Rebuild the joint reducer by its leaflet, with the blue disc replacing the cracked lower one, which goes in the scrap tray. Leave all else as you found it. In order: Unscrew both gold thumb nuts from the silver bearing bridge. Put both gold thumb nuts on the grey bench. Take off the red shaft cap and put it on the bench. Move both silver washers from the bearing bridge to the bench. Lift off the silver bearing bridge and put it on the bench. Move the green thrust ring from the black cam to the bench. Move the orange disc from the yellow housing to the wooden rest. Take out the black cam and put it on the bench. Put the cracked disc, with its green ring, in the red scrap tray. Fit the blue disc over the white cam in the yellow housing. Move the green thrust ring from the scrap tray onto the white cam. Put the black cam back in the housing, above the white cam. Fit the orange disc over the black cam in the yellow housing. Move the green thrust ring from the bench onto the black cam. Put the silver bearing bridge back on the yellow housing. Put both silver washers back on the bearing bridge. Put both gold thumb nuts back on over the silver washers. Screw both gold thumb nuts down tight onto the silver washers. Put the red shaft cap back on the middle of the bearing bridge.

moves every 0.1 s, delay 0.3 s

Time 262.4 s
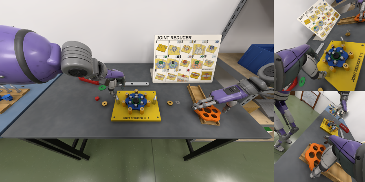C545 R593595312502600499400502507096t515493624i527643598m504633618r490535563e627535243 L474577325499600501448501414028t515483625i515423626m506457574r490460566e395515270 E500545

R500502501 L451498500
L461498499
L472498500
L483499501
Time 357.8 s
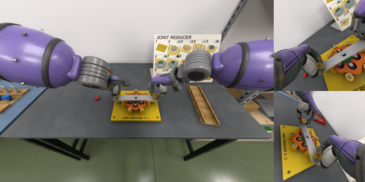C545 R526584326501600500444501583021t513530624i523568626m506564625r490543555e606520277 L476584325500600499488499401021t514471624i524437624m506433625r490457556e405507278 E500545

R494499500501536500500t511533486i497478493m500491497r500500499e472496522 L496500503500536499500t501463483i497515495m499522491e492501492
R494499501501532500500t512531487m500492498e471497521 L497500504500533499500i497514496e491513496
R494498501501531500500t513529488i497482494m500494498e472499519 L497500504500531499500t501465484i497512496m500520491e490528500
R494499502501533500500t513522492i497486495m500497499e470500519 L497501505500532499500t500469487i498510496m500516493e491537503
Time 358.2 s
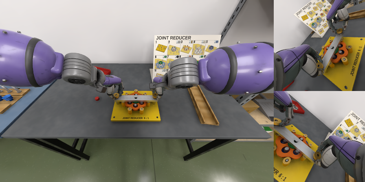C545 R526585326501600500500500600016t512532623i525567625m506560623r490543557e597521286 L476585325499600499436499424019t514470624i525439624m505434625r490457556e400507273 E500545

R495499502500538500500t513516495i497489496m500500499e466502519 L498501504500538499500t499473490i498507497m500514495
R495499503500541500500t510511498i498492498m500502501e461496517 L498500504500542499500t497477492i499505498m500512496e506540513
R495500504501546500500t507508498i499493498m500503501e456481515 L499501504500547499500t497479493e505530509
R496500504501552500500t507511497i499490497m500502501e451470511 L499500504500552499500t496479493e527524526
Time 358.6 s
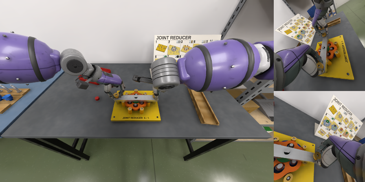C545 R526584326501600500547500589017t512531624i524567625m506560624r490543556e585520293 L476584325499600499408499462020t515471624i524438624m506434625r490457556e397519274 E500545

R497500505501556500500t508514496i499489497m500499500e450468506 L500500504500556500500t497479493m500514495e539514532
R498499506501556500500t509519494i498486496m500495498e459481504 L501501504499555500500t498476491i498508497m500516493e544507531
R499499505501540500500t510527490i498483494m500491496 L502500503500539500500t499474490i498510497m500517493
R500499505501517499500t511528489i498482494m500491496 L503500502500517500500t499472489m500518492
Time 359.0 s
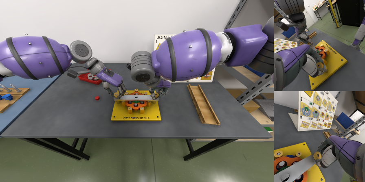C545 R525584325500600499593500536021t513530624i523567625m506563625r490543556e566510297 L476584325500600500406500533020t514471624i524437625m506433626r490457556e408530284 E500545

L503500502500505500500t499470488i498511496
hold
Rt510525491i498483495m500493497 Lt499474490i498509497m499516493
Rt505511497i499492498m500497499 Lt499488497i499504499m499507498
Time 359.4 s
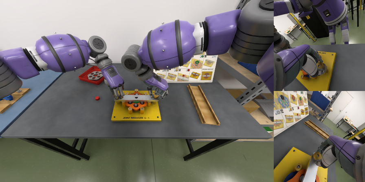C545 R525584325501600499600499491019t512531624i523567625m506562624r490543556e560509298 L475584325500600500430500571020t514471624i525438624m507434625r490457556e416530290 E500545

Rt500499500i500501500m500501500 Lt501500500i500499500m500500501
Rm500501500 L502501502t500501500i500499500m500499500
Rt501499500i500502500m500501500 L502501502t500501500i500498500m500498500
Rt502499500i500502500m500501500 Lt499501499i500498500m500498499
Rt503498500i500504500m500503500 Lt499503500i500497500m500496500
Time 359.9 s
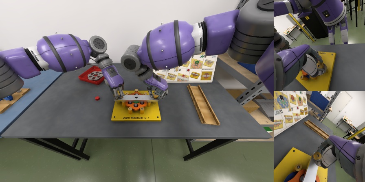C545 R525584326501600500600499491023t510528624i523568625m506564625r490543556e560509298 L476584325500600500430500571023t515473624i525437625m507432626r490457556e416530290 E500545

Rt504492500i500507500m500510500r500498504 Lt499509499i499491500m500493499r500501504
Rt504491500i500505500m500511499r500497506 Lt500508500i499490500m500495500r500501505
Rt503494500i501502500m500507500r500497507 Lt500505500i498493501r500501505
Rt501499500m500502500r500499506 Li499498500r500501505
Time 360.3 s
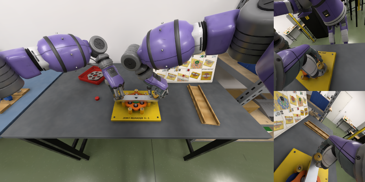C545 R525584326501600500600499491029t512525624i523571625m506567625r490543556e560509298 L476584326500600500430500571029t515475624i525433625m507429626r490457556e416530290 E500545

Rm500499500r500500504 Lt501499500r500501505
Rm500499500r500501503 L500500500500499500500i500501500
R500500500500484501500 L500500500500484500500
R500501500500461501500 L500500500500462500500e469497480
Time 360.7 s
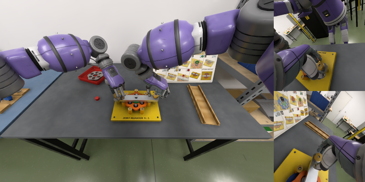C545 R525584326501600500600499491041t515519624i524575625m506575625r490540564e560509298 L476584326500600500430500571041t514482624i524425625m507425625r490459563e416530290 E500545

R500500499500448500500 L500500500500448500500
R500500499500444499500e528486489 L500500500500443500500e461490469
R500500500500450500500 L500500499500449499500
R501500500500454500500e533492486 L500499500501453499500e478480477
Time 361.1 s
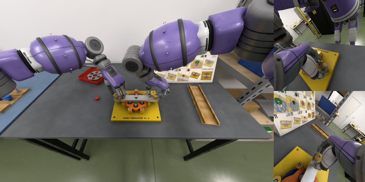C545 R525584326500600500596500528040t515519624i524575625m506575625r490541566e566506296 L476585326499600500409499541040t515481624i524426625m507425625r490460566e406530283 E500545

R500500500500458500500 L500500500501457500500
R500500500500460500500 L500500499500460499500
R500499500499464501500e538510484 L500500499500464499500e498481494
R501499501499465501500 L500499499500464500500
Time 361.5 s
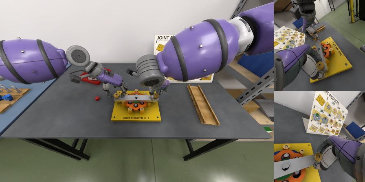C545 R525584326501600500552499585040t515519624i524575625m506575625r490541566e579503290 L476584326499600500405499469040t515481624i524426625m507425625r490460566e397522273 E500545

R501500501500462500500 L501499499500462500500
R501500500500461500500 L500499500500460500500e509497509
R501501500500461501500 L500499501500460500500
R501500501499462501500e518499484 L500499502501461500500
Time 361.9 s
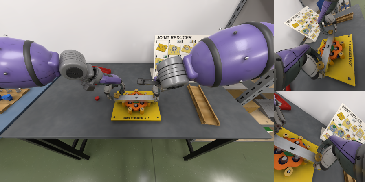C545 R525584326501600500491500600040t515519624i524575625m506575625r490541566e594506283 L476584325499600499441499419040t515481624i524426625m507425625r490460566e397516272 E500545

R501501500499465500500 L500500501501463500500
R500500501499467500500 L500500501500465500500
R501500501500468501500e505505497 L500501500500467500500e528496519
R501499502500469501500e508521500 L500501500499469501500
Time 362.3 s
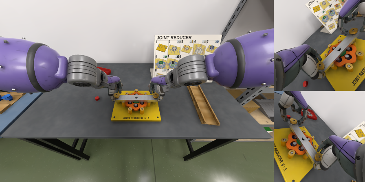C545 R525584326501600500445501584040t515519624i524575625m506575625r490541566e602506277 L476584326500600500487500401040t515481624i524426625m507425625r490460566e403516279 E500545

R501500501500469500500e509534503 L500501500499469501500
R500500501500467500500e506540506 L500501500499467501500
R499500500500461500500 L500501500500461500500
R500501500500454500500e488537517 L501500500500454500500e537499517
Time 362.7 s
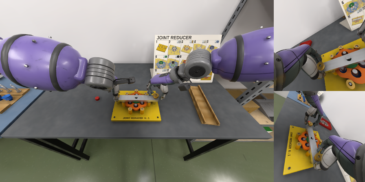C545 R525584326501600500413501550040t515519624i524574625m506575625r490541566e605513277 L476584326501600500534500406040t515481624i524426625m507425625r490460566e414515287 E500545

R500501500499448500500 L501501500499449501500e543486514
R501501500499446500500 L501501500499447501500e544478509
R499500500500444500500 L500500500499445501500e542482506
R498501499500447500500 L499499500500447500500e533487503
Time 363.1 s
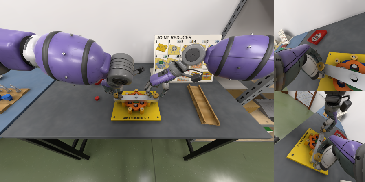C545 R525584326501600500400501491040t515519624i524574625m506575625r490541566e600528284 L476584326501600500582499443040t515481624i524426625m507425625r490460566e430513294 E500545

R499500500500465499500 L500498500500465500500e520492501
L501499500500486500500
R501500500500497498500
hold
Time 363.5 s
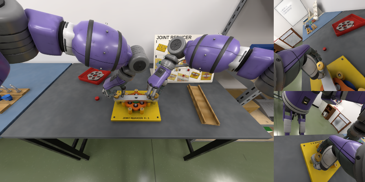C545 R525584326499600500435499424040t515519624i524574625m506575625r490541566e585530293 L476584326500600500599500516040t515481624i524426625m507425625r490460566e443507295 E500545

hold
Rt500502500i500497500m500498500 Lt500499500i500502500m500503500
R500501500501500500500t500507500i500492500m500493500 Lt500493500i500508500m500508500
Rt500508500i500491500m500491500 Lt500489500i500511500m500511500
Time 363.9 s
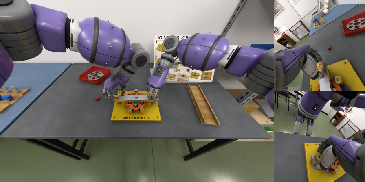C545 R525584326500600500440500420040t515519624i524574625m506575625r490541566e584530294 L476584326500600500598500522040t515481624i524426625m507425625r490460566e444507296 E500545

Rt501514497i499493498m500494498r500500499 Lt500495500i500502500m500503499
Rt500499500i500498500m500499500r500499500 Lt502478494i499510497m499511496r500500498
R500500501500504500500m500499500 L499500500500504500500t505459481i497520492m499520490r500500497
R500500500500523500500t502519494i499489497m500490497r500500499 L499500500500523500500t507449468i496527488m499526486
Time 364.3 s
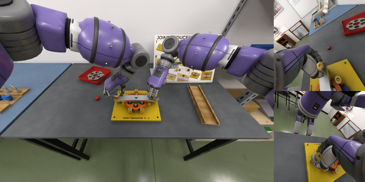C545 R525584326500600500440501420026t515526624i524567626m506567625r490541566e584530294 L476584326500600500598500522026t515474624i524434626m507433626r490460566e444507296 E500545

R500500500500544500500t505540482i497478492m499480491r500500497 L499499500500543500500r500500497e486486493
R501500500500554500500t507550471i496472488m499475487 L499499499500554500500t506449468i499528488m499526487r500500497
R500499500501556501500t508549470i495472488m499475487r500500497e540491470 L499499499500556500500t502451469i504530487m503523488e472486488
R499499500501553501500t507548470i497470487r500500497 L499499500500553500500t497453471r500500497
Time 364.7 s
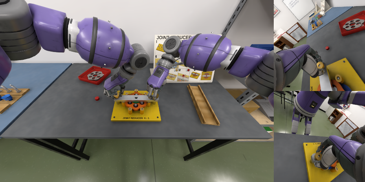C545 R525585326501600500417501444021t515529623i525565625m506565624r490540565e592530290 L476584326500600500599500490019t520470623i515434624m502437623r490459562e441505294 E500545

R500499500500547501500t505548470m501478488e522480478 L500500501500547500500t494455474i501527489m500520490e463501488
R500499499500544501500t503545474i497473489m500480490r500500497 L499499501500543500500t492461480i498520493m501517492r500499497
R499499499501539501500t502539480i496479492m500483492 L499499500500539500500t491467485i497514495m501514494
R499499500501535500500t501532486i495483494m501486494r500501497e501479494 L498500501500536500500t491474489i496508497m501512495r500499498e463508484
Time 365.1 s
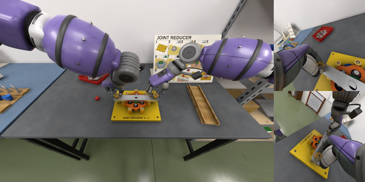C545 R525585326501600500400501509019t517530623i525565625m505563624r490540561e605524279 L476584326500600499570500429017t524470623i524437624m504438624r490459559e427502289 E500545

R498500500500535500500t502525491i494489496m499488495 L498500501500536499500t492482493i497505498m500509496r500499498e460516482
R498500500500537500500t502517495i495491497m500492497r500501498 L496500501500537499500t494489497i498501500m501506498
R499500501500538500500t502515495i497492497m500493497r500501498 L496500501501537500500t497488497m501509497r499499499
R500500501501539500500r500501499e487498512 L497500501501538500500t498479493i498506498m500512495e474505480
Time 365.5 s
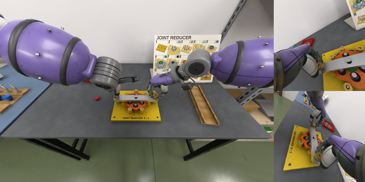C545 R525584326501600500421501561020t514530623i526564625m506565625r490541558e606517276 L476584326500600499520499402020t514471623i525438624m506434625r490458557e412506283 E500545

R500499501501541500500t503522492i498489496m500490495r500502499 L497501501500540500500t500471489i498512496m499515494
R499499501500540500500t504532487i497483494m499485493 L497501501499540500500t501469487i498513495m499516493
R499499501500537500500t506541479i496478491m499480490e474497520 L497500501499537500500t502466485i497515495m499519492e495498493
R500499501501533500500t507543477i496477491m499479490 L497500502500532499500t502465484i497515494m499520491
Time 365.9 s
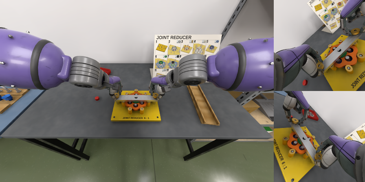C545 R525584326501600500466500594021t515529623i525565625m506565624r490542556e602516281 L476584325500600500464500407022t513472624i524436625m507434625r489457555e402508275 E500545

R500499501501532500500t507545476i495475490m500477490 L498500503500531499500e492518499
R500499502500531500500t506542478i495477491m501479491 L498500503500530500500t502467486i497514495e492533503
R500499502499535500500t505539481i495477491m503484493e470499516 L499500504500535500500t502468486m500519492e493541506
R500500502499540500500t504535485i497480493m504486494 L499500504500540499500t501469487i497513496m501518492e501545510
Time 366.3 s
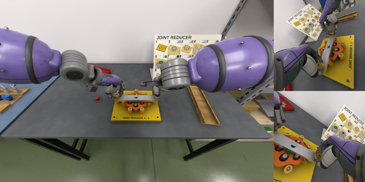C545 R525584326500600501519499598019t515530623i526564625m503563624r490543556e591516289 L476584325499600500422499437020t514470624i525437624m505434625r489457555e399510273 E500545

R499500502500544500500t503528489i496484494m502489495e462497516 L499500504500545499500t500471488i497512496m501516493e512535517
R499500502500550500500t502521493i496488496m502493497e457486512 L500500503500550499500t499472489i497512496e524522524
R500501502499555500500t503515496i496491498m501494498e453479509 L500500503500555499500t499473490i497511496m499515494
R500500501499557500500t503513497i497493498m501495498e458481505 L500500503499557499500t499474490
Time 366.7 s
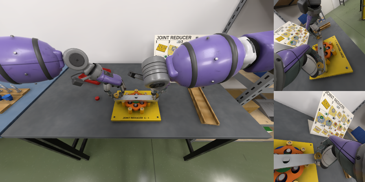C545 R525584326500600500567500575019t514529624i526564625m505563625r490543556e578516295 L476584325499600500401499486020t515471624i524437625m506434625r489457555e399527277 E500545

R500500501500549500500t503515496i498492498m500494498 L501499503499549500500t499475490m500515494
R500500500500527500500t504519495i498491497m500492497 L502499502500527500500t499475490i498512496
Rt504522493i498489497m500490496 Lt500471488i498514495m500518492
Rt505527491i498487496m499488495 Lt500470487i498515495
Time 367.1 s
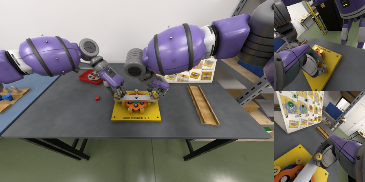C545 R525584326501600501600499499022t514527624i524564625m506565625r490543556e562510298 L475584325500600500425501566021t515470624i524436625m506433625r489457555e414531288 E500545

R500500501499501501500
Rt504526491 Li497514495
R500500500500500500500t504524491m500489495
hold
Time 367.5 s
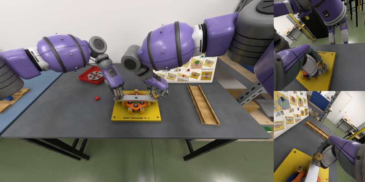C545 R525584326501600500600499491021t514528624i525564626m505564625r490543556e561511298 L475584325500600500430500571020t515470624i525437625m506434625r489457555e416531290 E500545

Rt504522493i497488496m501490496 L502499502500500500500
hold
hold
R501500501t502514496i498492498m500494498 L504500502t500482494i498508498m500511496
